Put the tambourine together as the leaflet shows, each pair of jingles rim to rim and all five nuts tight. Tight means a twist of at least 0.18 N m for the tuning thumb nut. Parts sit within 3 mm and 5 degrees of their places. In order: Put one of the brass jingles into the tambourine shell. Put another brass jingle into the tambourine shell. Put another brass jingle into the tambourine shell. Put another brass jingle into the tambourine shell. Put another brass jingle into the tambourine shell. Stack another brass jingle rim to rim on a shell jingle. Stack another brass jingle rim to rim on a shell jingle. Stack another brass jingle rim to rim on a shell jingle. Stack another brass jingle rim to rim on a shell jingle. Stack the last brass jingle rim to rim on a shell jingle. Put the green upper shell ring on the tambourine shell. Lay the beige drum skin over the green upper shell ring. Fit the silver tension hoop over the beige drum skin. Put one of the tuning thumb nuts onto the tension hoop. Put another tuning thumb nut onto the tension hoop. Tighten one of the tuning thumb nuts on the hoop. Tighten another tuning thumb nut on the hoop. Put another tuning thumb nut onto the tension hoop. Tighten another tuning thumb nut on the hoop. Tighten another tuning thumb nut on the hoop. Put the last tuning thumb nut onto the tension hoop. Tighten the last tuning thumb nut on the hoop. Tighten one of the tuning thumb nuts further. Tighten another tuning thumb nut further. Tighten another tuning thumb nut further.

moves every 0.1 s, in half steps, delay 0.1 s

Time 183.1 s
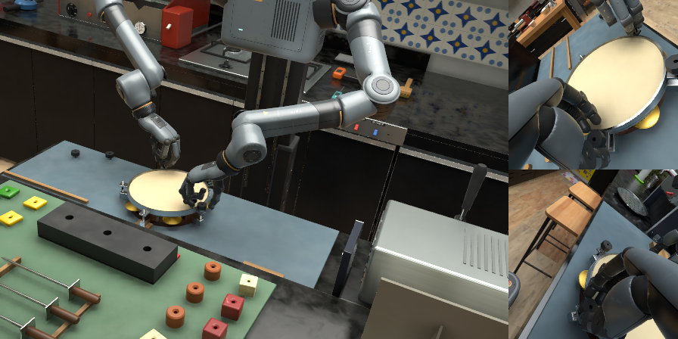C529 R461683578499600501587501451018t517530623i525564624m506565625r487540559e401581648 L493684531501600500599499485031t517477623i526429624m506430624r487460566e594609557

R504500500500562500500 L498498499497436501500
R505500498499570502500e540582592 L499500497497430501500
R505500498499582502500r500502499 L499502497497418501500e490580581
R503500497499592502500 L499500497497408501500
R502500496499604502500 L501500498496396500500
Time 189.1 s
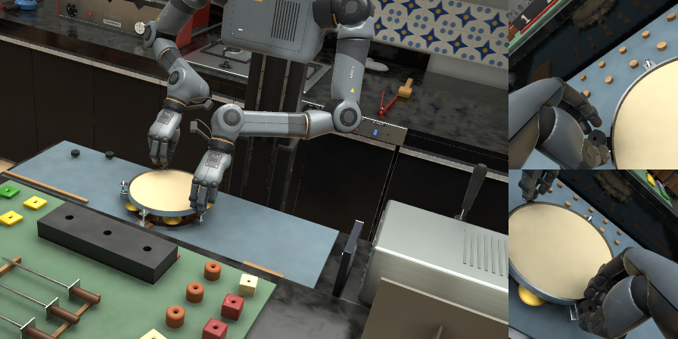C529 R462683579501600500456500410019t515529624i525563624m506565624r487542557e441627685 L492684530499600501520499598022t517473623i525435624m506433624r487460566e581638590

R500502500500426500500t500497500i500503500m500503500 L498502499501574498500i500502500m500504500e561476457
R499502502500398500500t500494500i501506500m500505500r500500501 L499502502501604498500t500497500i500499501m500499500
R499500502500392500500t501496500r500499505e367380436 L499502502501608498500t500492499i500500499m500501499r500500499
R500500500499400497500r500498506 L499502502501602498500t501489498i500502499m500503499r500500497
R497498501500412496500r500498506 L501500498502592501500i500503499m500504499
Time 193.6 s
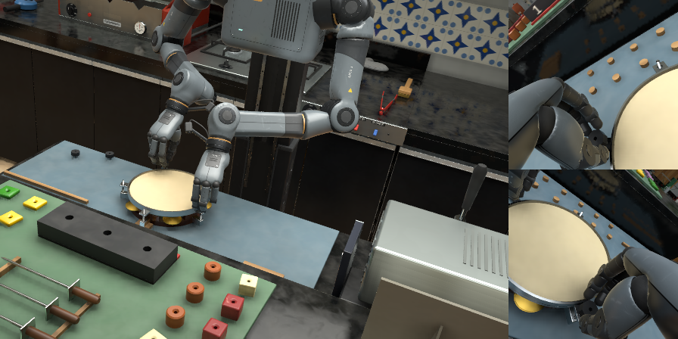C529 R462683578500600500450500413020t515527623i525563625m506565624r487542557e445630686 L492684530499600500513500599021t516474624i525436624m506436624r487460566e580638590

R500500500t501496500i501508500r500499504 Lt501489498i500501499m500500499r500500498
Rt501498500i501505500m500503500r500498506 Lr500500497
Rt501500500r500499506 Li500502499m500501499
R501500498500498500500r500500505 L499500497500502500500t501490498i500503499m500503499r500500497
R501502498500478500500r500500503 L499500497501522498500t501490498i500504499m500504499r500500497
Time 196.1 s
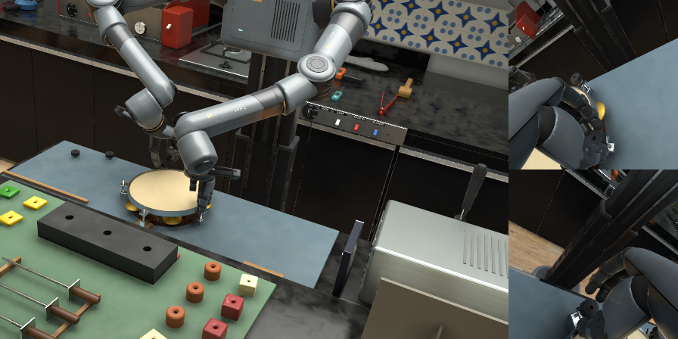C529 R461683578501600499549500587031t516523623i526571625m506570624r487540567e411592619 L494685530499600500486500401018t517472624i525438624m506436624r487458557e548601558

Rt500504501i499495500m500496501 L500498504499538497500t500501500i500499500m500499500
R502498501499514502500t500503500i499494500m500501500 L500500504501488498500t500501500i500498500m500498500
R502500501499560502500t500501499i500499499m500499499 L498500504500442500500t499501500i500497500m500497500e550502466
R502502501502592501500t501505498i500498499m500496498r500500498 L498502504498408499500t499502500i500497500m500497500
R504502502502610501500t501509498i500497499m500494499r500500497e465484568 L501502503500388500500t499503500i500497500m500497500
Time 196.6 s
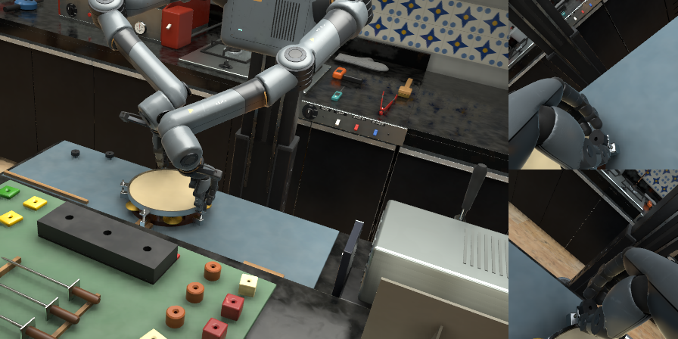C529 R461683578500600500537500593020t516528624i525564625m506566625r487540567e412592617 L493685531500600500472500404023t518475624i525436624m506434624r487458557e542599560

R504500502499618502500t501509498i500496499m500494499 L501500503499382502500
R503498503499618502500r500500497 L501498503499382502500i500498500r500500501e646522482
R503500503498618499500m500496498r500500497 L498498504499382502500i500498500m500498500r500501505
R502500501498606499500r500500497 L499500502498394504500i500497500r500502506
R500500500498588499500r500500497e489472554 L499500502498412504500r500502506
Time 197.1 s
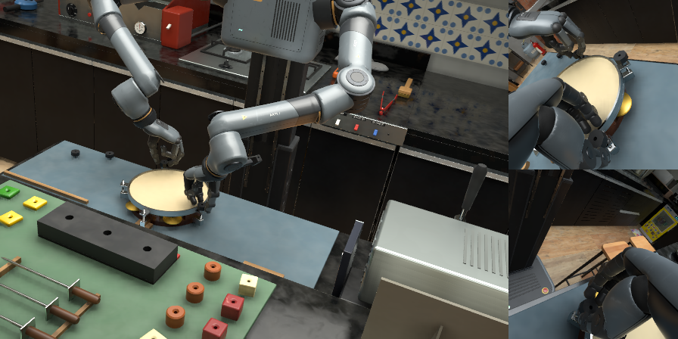C529 R461683579499600500600501499018t517529623i525564624m506564624r487541562e402585642 L493685531502600500579498439030t517477624i525432624m506431624r487459560e585606553

R500502500500576500500 L497502501499424502500r500501505e565532531
R503500499500570500500r500501497e500510564 L496502498499428502500t500499500e551548543
R504500500498568499500e511542584 L496502498498430504500m500499501
R504500500498566499500 L496498498497432503500r500500501
R504500500497566501500r500501499 L498500499497432501500
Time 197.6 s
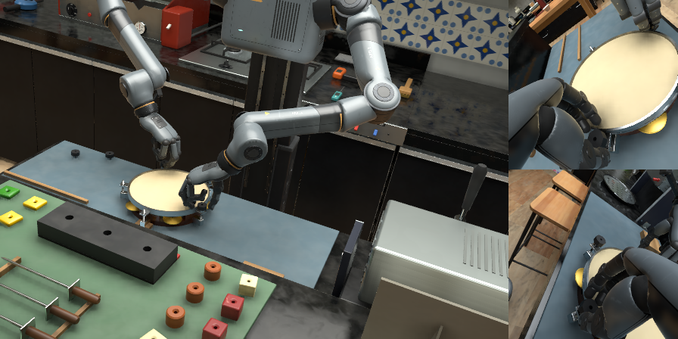C529 R461683579500600501576501435018t516529623i525564624m506564624r487541558e404589659 L492685531501600501600499505031t517477624i526430624m506429625r487460566e597616563

R507500499497576501500e557594602 L498500499497424501500e500570574
R506500496497588501500 L499500497497410501500
R503500497498600504500 L501500498497400501500
R502498496498610504500t503509498i500498500r500501499 L503500497496392500500
R502498496499608502500t502506499i500499500m500498500e647610544 L504502495496394498500t500494500i500503501m500505500e425548569
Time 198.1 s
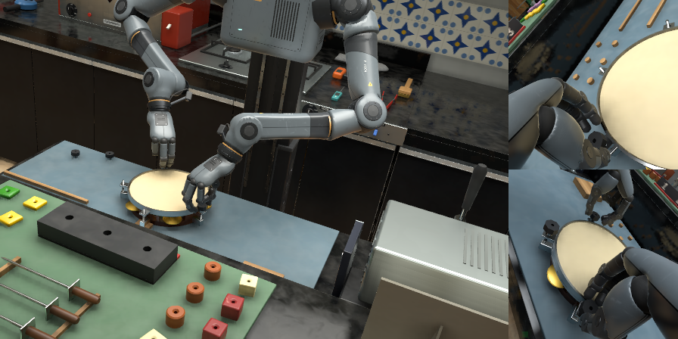C529 R462683579501600501515501401018t515529623i525563624m506564624r486542557e421612681 L492684531500600502572499570031t517477624i526430624m506429625r487460566e593631580

R502500496501586503500t500501500i500499500m500499500r500499500 L502500496496414498500i499508501m500506500
R502500496501548503500t499498500i500500499m500500499r500499501 L499500497496452498500t500494499i500504500m500506499e462506511
R501500498499496502500t500497500i500501499m500501499 L498502499498504499500t500499500i499506500m500506500
R500502500499448502500t501497500i500502500m500502500 L498502499499552497500t501496499i500502499m500502499
R499502502499412502500t501497500i500503500m500503500 L499502502501590498500t501491498i500503499m500502499r500499498e569468448
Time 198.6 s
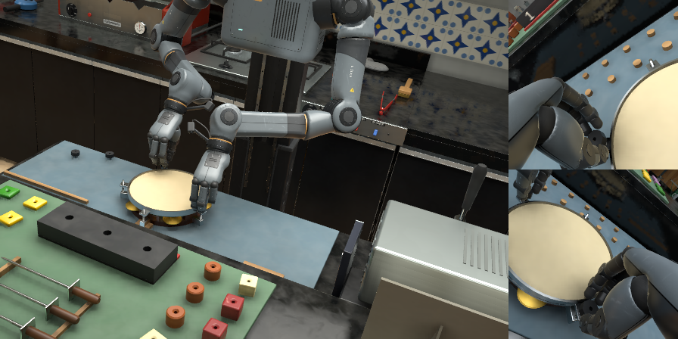C529 R462683579501600500459500409020t515528623i525564624m506565624r487542557e443628687 L492685530500600500524500597021t516473624i525436625m506436625r487460566e582637589

R501502503500394500500t500497500i500504500m500504500 L499502502501608498500t500487497i500503499m500503498r500500497
R500500500501392498500 L500500500502608501500t500489497r500500497
R498500499501400498500r500499503 L500500500502600501500i500504499m500505498r500500497
R494500499501414498500i500502501r500499505 L501500498502588501500r500500497
R491500500501426498500t501499500i500502501m500501501r500499505 L501500498502576501500r500500497
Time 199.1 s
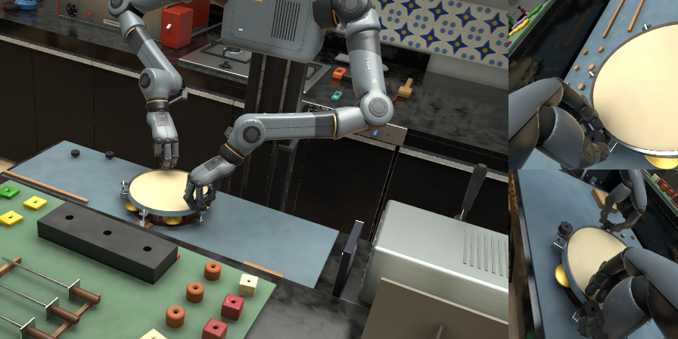C529 R462683579499600500555501416028t516524623i525568624m506570624r487541559e407596666 L493685531501600500594499534017t517471623i525438624m506436624r487460562e598619567

R493498501501432498500r500499505 L500500500502570501500r500500497
R494500499501432498500r500499504 L500500500503570499500
R496500498501430498500r500500503 L500500500503572499500t499489498m500504499r500499497
R500498500501426498500r500500502 L500500500502574501500
R502498501503418499500 L499498502502582501500
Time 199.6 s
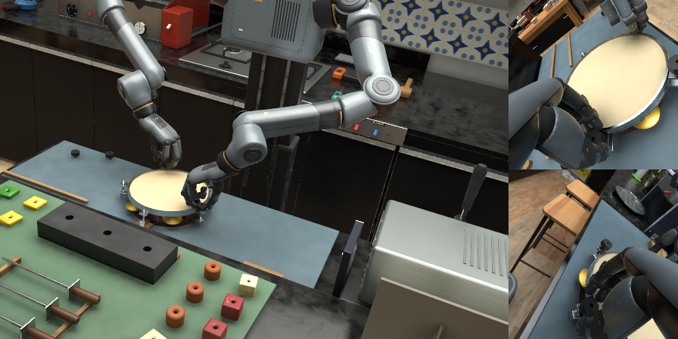C529 R461683579499600499592500461030t517523623i526570625m506571625r487540565e402584649 L493685531501600500597499474017t518471623i525439624m506437624r487459559e592608556

R503498499503402499500 L499498502502598501500t499490497r500499499
R501498498501388498500 L497500501503612499500
R499498497501382498500 L497498501503618499500
R500500500503380499500e535526408 L497498501503620499500e350468516
R500500500502380501500 L497498503503620499500
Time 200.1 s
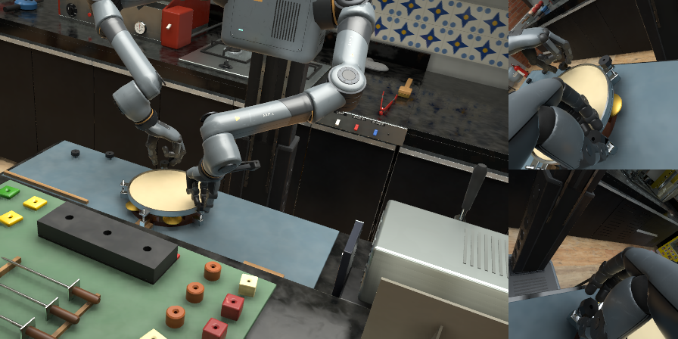C529 R461683578500600499586501551030t517523623i526570625m506571625r487540566e406591631 L494685531500600499537499407017t517471623i525439624m506436624r487458557e566604553

R500498500502388501500t500503500i500496500m500496500 L497496503503612499500t499493498i500502499m500503499
R502498501502410501500t500509500i500495500m500495500 L498496504501588498500t500499500i500501500m500501500
R502498501500446500500i500495500m500495500 L498496505501554498500t500501500i500499500m500499500
R502498501499498502500t500503500i500495500m500494500 L498498505500504500500t500501500i500499500m500499500
R501500503501546503500t500499500i500499500m500498499e487494518 L498500505498456499500t499502500i500498500m500498500e552500462
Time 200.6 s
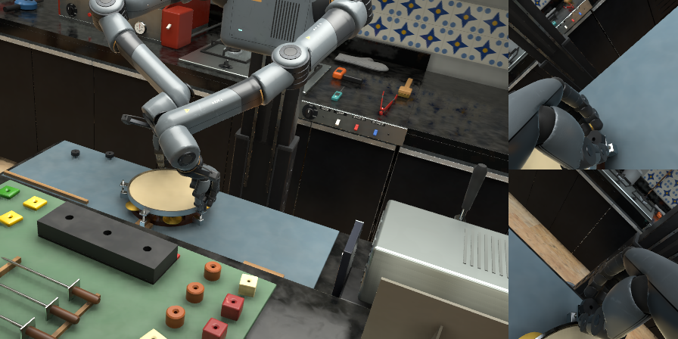C529 R461683578501600499517500599020t517529624i525565625m506566625r487540566e414594615 L494685531500600501453500411020t518473624i525438624m506435625r487458557e537599564

R504500502502584501500t501504498i500499499m500497498r500500499 L500502504498416499500t499502500i500497500m500497500
R503500499500608500500t502510497i500498499m500497498r500500497 L501502503500394500500t499504500i501494500m500495500r500501502
R502500501500616500500i500497499e465480578 L501500503499384502500i501494500r500501505e644520457
R503498503500618500500t501509498i500496499m500496499r500500497 L498498504499382502500t500502500r500501507
R503498503500618500500i500495499r500500497 L498498505498382504500
